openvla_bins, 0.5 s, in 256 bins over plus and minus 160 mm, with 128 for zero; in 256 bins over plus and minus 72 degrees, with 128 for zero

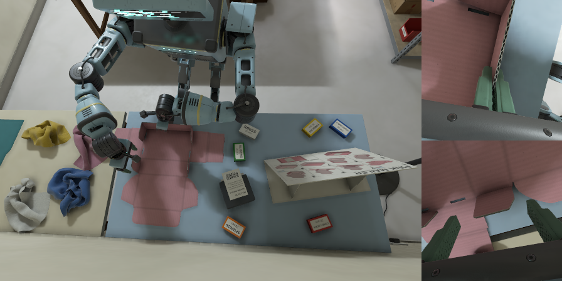R -345 85 938, 5 33 94, -14 94 -32, 92. L -234 -69 1034, -28 32 91, 7 -93 35, 2. Base. Camera 980, -6 -34 -94

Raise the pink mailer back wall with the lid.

131 128 159 128 127 124 197 128 128 128 128 128 128 0 128 128 128
